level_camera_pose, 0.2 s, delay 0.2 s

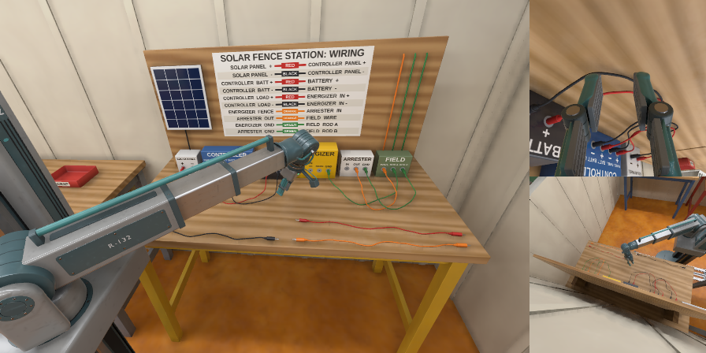R 40 576 795, -30 93 23, -60 1 -80, 28. Base. Camera 673, -3 54 84, 100 5 0
R510644449470593523440501420028 B500500500

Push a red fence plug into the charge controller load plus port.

R530648430465593510472500404028
